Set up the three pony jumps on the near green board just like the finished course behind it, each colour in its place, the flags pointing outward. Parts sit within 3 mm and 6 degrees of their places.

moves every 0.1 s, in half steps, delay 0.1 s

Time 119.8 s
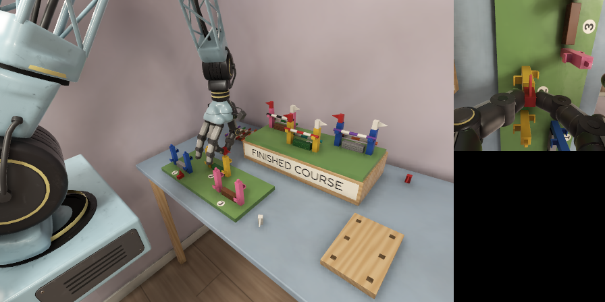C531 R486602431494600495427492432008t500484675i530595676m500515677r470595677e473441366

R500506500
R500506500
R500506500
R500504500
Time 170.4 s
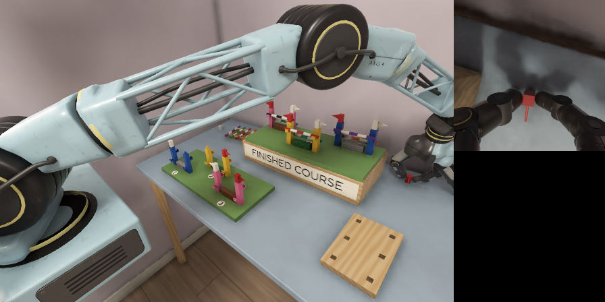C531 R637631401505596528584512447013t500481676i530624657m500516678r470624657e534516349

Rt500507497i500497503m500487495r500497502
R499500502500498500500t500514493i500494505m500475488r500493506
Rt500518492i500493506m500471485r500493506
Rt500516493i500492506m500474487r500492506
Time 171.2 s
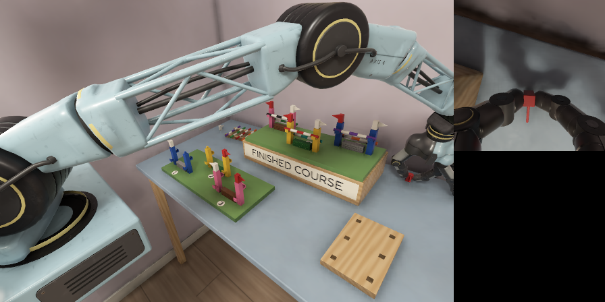C531 R637628400504596528584512447008t500483675i530611668m500514677r470610668e533514349

R498424464500498500500i500492505r500492505e491438466
R480414445500494500500i500492505r500492505e484410447
R459418430498490499500i500492505r500492504e475390443
R436434422498486499500i500492504r500495502
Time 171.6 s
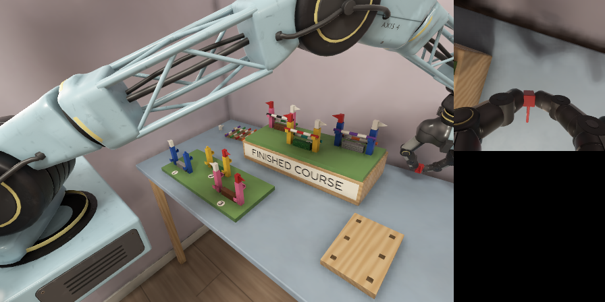C531 R633611389505596528586510451008t500483675i530601673m500514677r470601674e530495339

R417452420498484499500
R407470418498480499500r500496501
R400480419497476501500i500497501
R391488430497476501500
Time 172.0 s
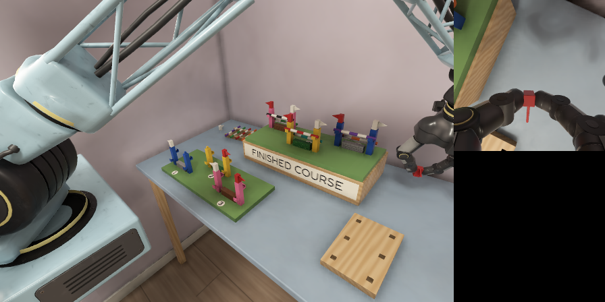C531 R614603372503596527593508463008t500483675i530596676m500514677r470595676e520472326

R384492445497476501500
R378492470498474499500
R374494493498474499500
R374494513499474502500
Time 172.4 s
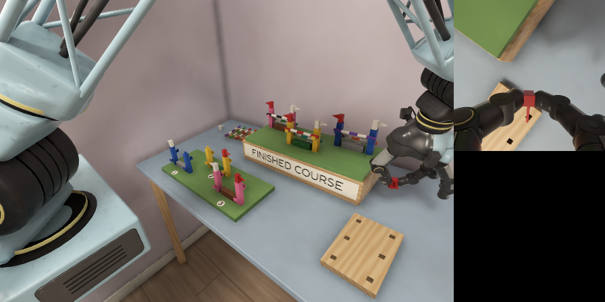C531 R588601364500596526598505481008t500483675i530594676m500514677r470594676e508456319

R374492523499474502500
R376492535498474499500e449454502
R377492542498474499500
R379494547498476499500
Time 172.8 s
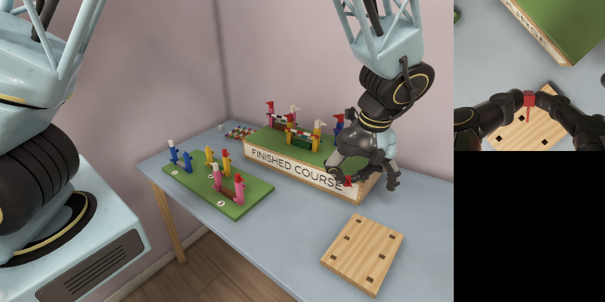C531 R561600371497597525600503500008t500483675i530594676m500514677r470594676e496446319

R383496553500476500500
R383496558500474500500
R386494557500474500500
R386494561500474500500
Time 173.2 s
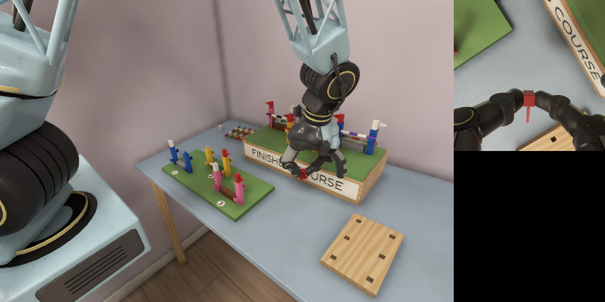C531 R536599383494597524598502518008t500483675i530594676m500514677r470594676e487438324

R390494563501476498500
R391496566501476498500
R392494568501476498500
R393496571501474498500
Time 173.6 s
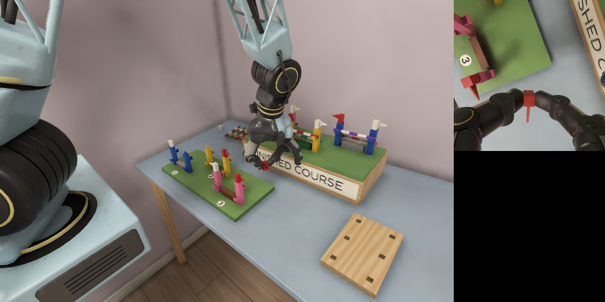C531 R512598397492597523593499536008t500483675i530594676m500514677r470594676e478434332

R393496571501474498500
R394496572501476498500
R394496572501476498500
R394496574501476498500e476496544
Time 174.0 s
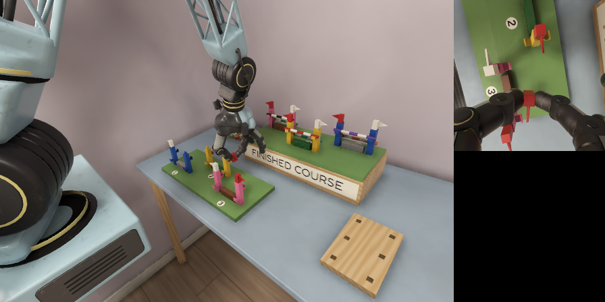C531 R489597412490597521585497553008t500483675i530594676m500514677r470594676e470431342

R394498574502478501500e475500546
R398496573502482501500e469500552
R403494573503486499500e466500553
R409496569503488499500e467502551
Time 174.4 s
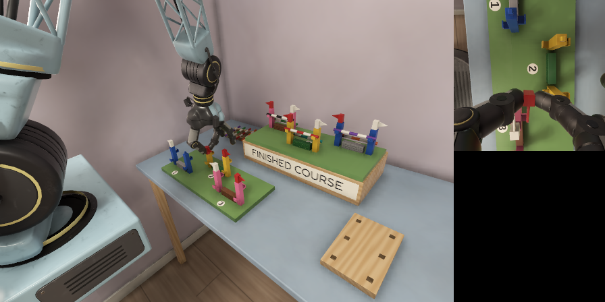C531 R466596428488597520577496564008t500483675i530594676m500514677r470594676e463431354

R413500564502492501500e467506551
R422506558500494500500e470508548
R437512544e477510547
R459516530e488510536
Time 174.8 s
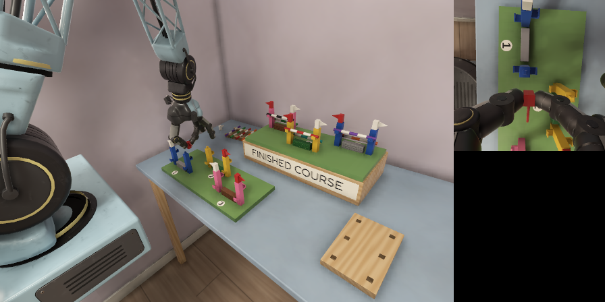C531 R450597440488597519574496568008t500483675i530594676m500514677r470594676e456432365

R480518515e498510525
R494514504502500501500e503508512
hold
hold
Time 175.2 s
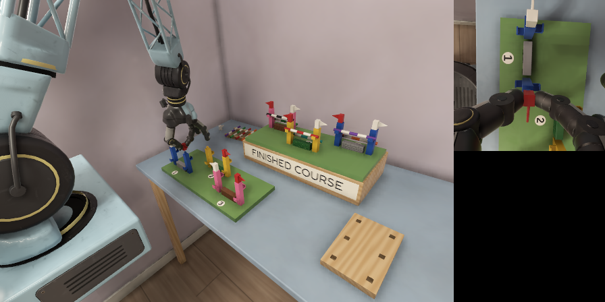C531 R447600442487597520573496568008t500483675i530594676m500514677r470594676e455434368

hold
hold
R499502502500498500500
R499506502501496498500
R499508502501496498500
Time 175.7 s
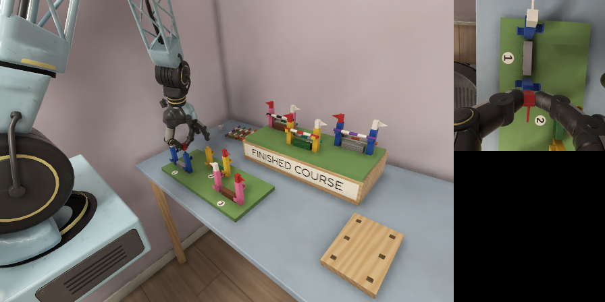C531 R447600443487597520573495568008t500483675i530594676m500514677r470594676e456434369

R500506500
R502504501
R500506500
R500506500
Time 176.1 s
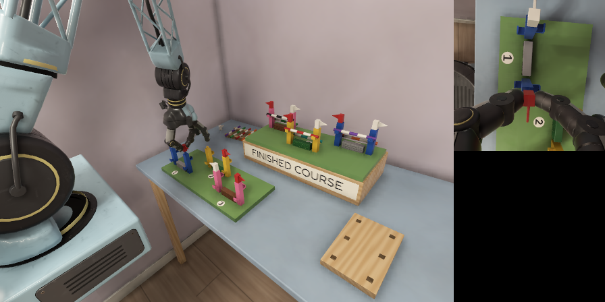C531 R447602443488597520572495569008t500483675i530594676m500514677r470594676e456435370

R501506498
R501506498
R500506500
R500506500
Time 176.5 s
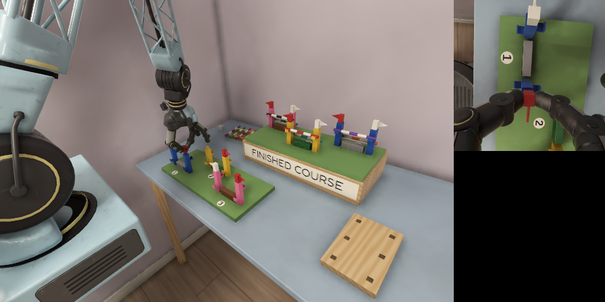C531 R447603443488597520572495569008t500483675i530594676m500514677r470594676e457436371

R501506498
R501504498
R500502500
hold
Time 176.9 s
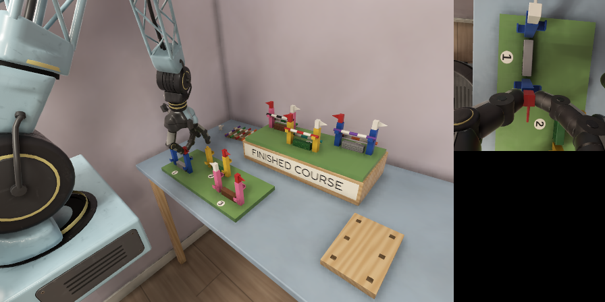C531 R447604443488597520572495569008t500483675i530594676m500514677r470594676e457436372

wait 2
R500500500t500508497m500486494
R500502500t500501500m500499500
Rt500499500m500501500
Rt500499500
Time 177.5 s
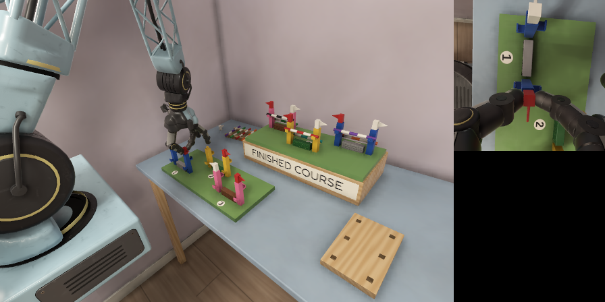C531 R447605443488597520572495569011t500482675i530594676m500516678r470594676e457436372

Rt500499500m500500499
R500500500t500499500i500502499m500501500r500502499
R500496500t500495500i500504498m500505500r500504498
R500490500t500491500i500515492m500509500r500514493
R500482500i500520489r500522488
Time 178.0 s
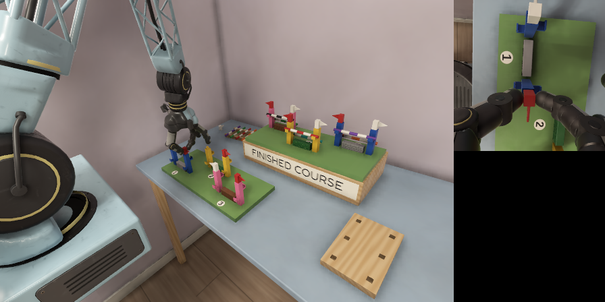C531 R447604443488597520572495569016t500479675i530596675m500518678r470596675e457436371

R500472500t500498500i500520488m500502500r500520488
R502456501i500516488r500515490
R505448509i500511491r500510492
R510470533500502500500
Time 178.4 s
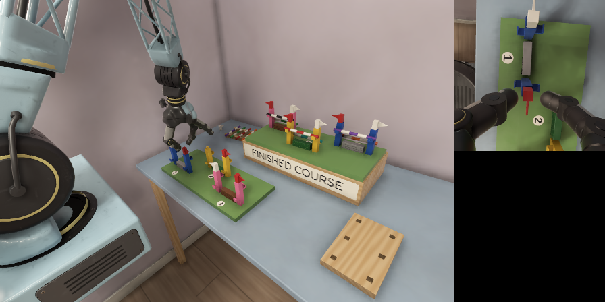C531 R447597443488597520572494569025t500475675i530619662m500523678r470619662e454432365

R517500562500508500500r500503497
R524520589498520499500r500502498e504532565
R527524603498530499500t500500501i500501499e495540581
R528526606498538499500r500504496e483542584
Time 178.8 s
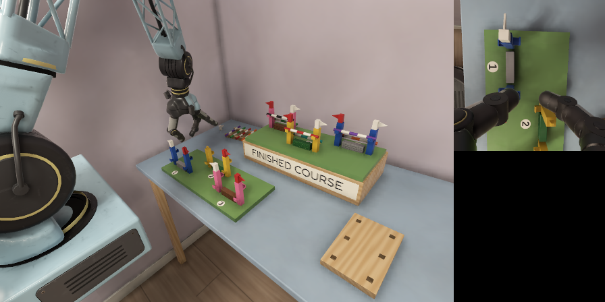C531 R451597458490597521579495562024t500475675i530624658m500522678r470622660e454438377

R529528604497544497500e470542583
R529528604497548497500e459546585
R532528612499552497500r500504496
R533530619499554497500r500503497
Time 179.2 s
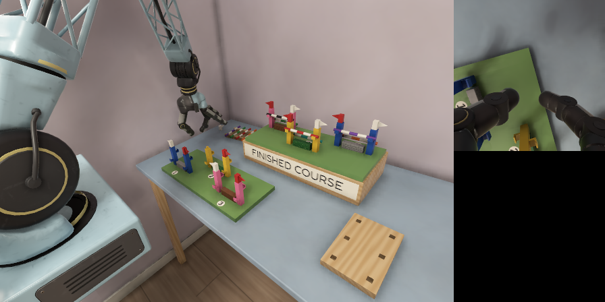C531 R458603480497598519595496532024t500475676i530624657m500522678r470622660e447448395

R532530621497556497500
R530532620497556497500
R532532621499556497500
R535530616499552497500r500503497
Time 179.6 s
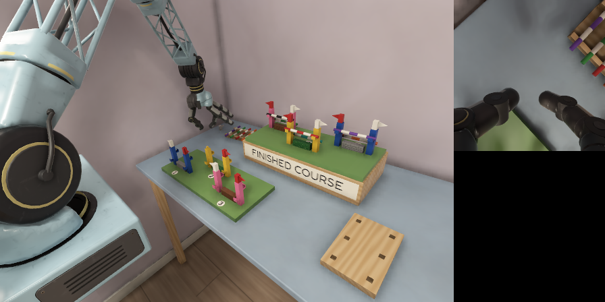C531 R465609506505599515600496492024t500475676i530624657m500522678r470621660e437466415

R532528608499548497500
R528526602500544500500
R526526594500536500500r500503497
R525524587501528498500
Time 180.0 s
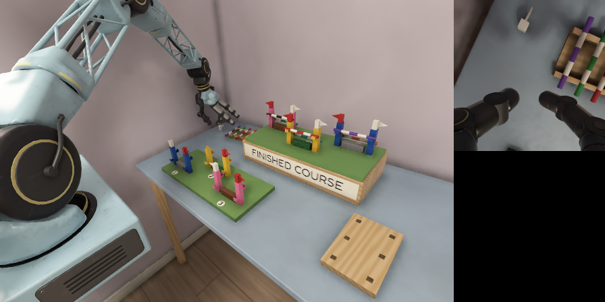C531 R471615529509599510591496458024t500475676i530624657m500522678r470620661e434489430

R521524577503522499500
R517522566503514499500r500503497
R513520549
R506516531r500503497
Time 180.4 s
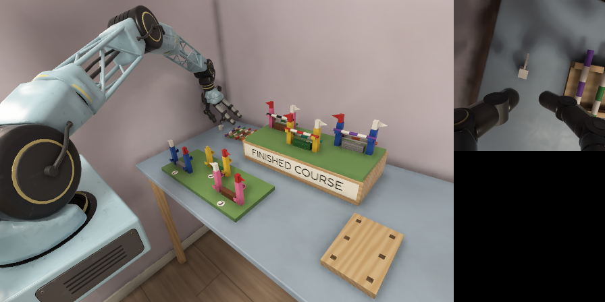C531 R475620545511599508584495446024t500475676i530624657m500522678r470618663e436510437

R503508514r500507494
R500502504502500501500
R500500500
hold
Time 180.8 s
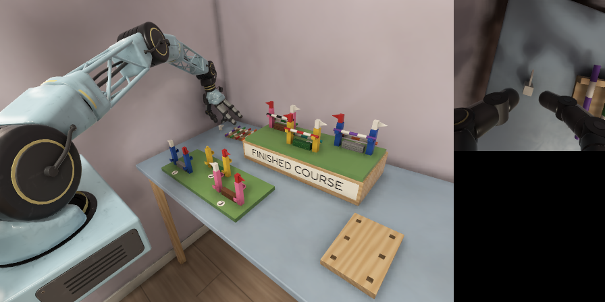C531 R476622548511599509584496446024t500475676i530624657m500522678r470623659e436514438

hold
R500510500500502500500
R502524501
R502536501500502500500
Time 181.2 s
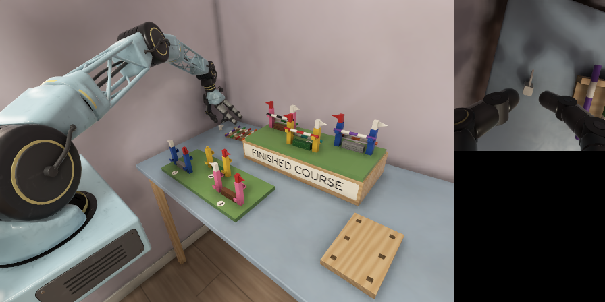C531 R476624548511599509583496445024t500475676i530624657m500522678r470625657e437516438

R502538501t500503500
R500526500t500506500m500496501
R500516500
Rt500506500m500495500
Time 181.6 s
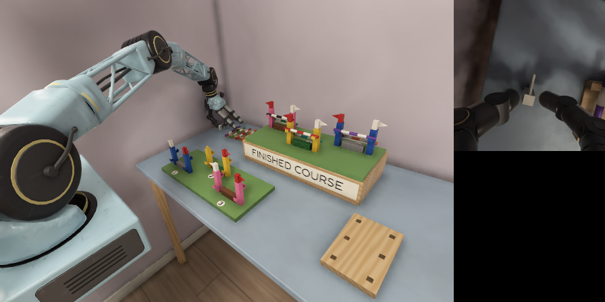C531 R476630548511599509583496445019t500478676i530624657m500521678r470625657e437520439

Rt500505500m500494500
Rt500504499i500499501m500494498r500499500
Rt500511495i500495504m500483493r500497503
Rt500517492i500493506m500474487r500493506
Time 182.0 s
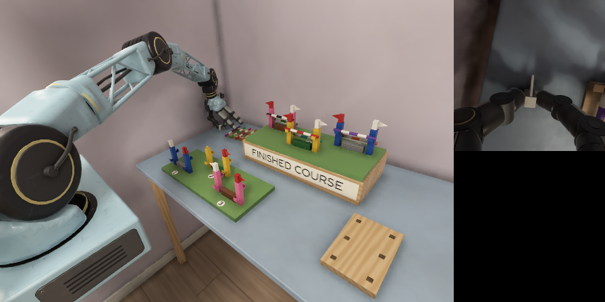C531 R476631548511599509583496445011t500482676i530624657m500517678r470623658e437520439

Rt500515493i500492506m500477489r500492507
R501496498t500514494i500492506m500478490r500491507
R503486497i500492506m500477490r500492506
R504470491500498500500t500514494i500492505r500494504
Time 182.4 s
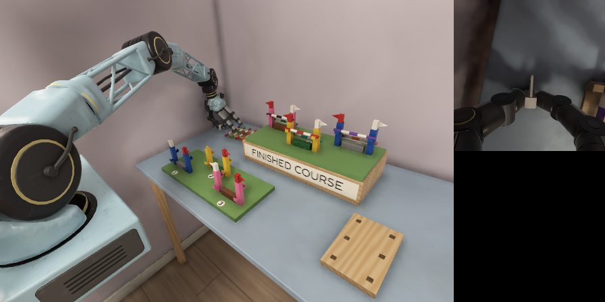C531 R476630548511599509583496445008t500484675i530615664m500515677r470613667e437519439

R509450469500492500500i500492505m500476489
R512438448500486500500i500492505
R507438429500478500500i500492505r500502499e482382466
R499452417498468499500i500492504e468388464
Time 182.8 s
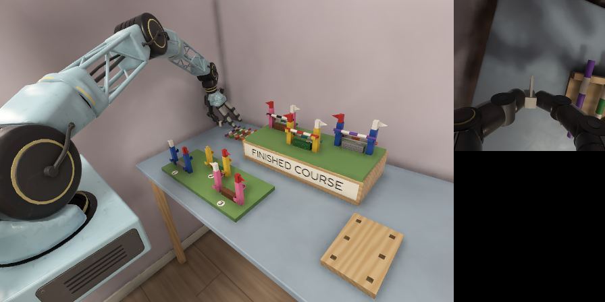C531 R478620540510599511587496451008t500484675i530606670m500515677r470605672e435498433

R495460411497462501500i500491504e469396460
R496464400497456501500i500493504e491398450
R491472391497452501500e514398438
R487474381497448501500
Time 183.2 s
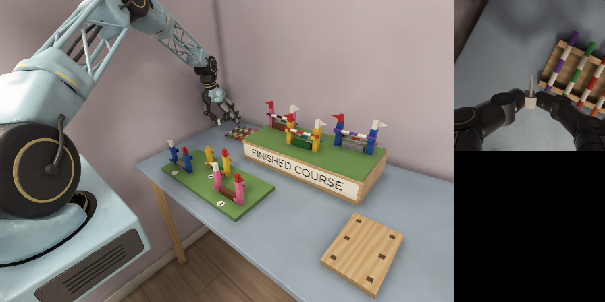C531 R477612520507599513598496480008t500484675i530597675m500515677r470607671e433475422

R485474374497444501500
R483474370497442501500
R483474370496442500500
R486476372496440500500
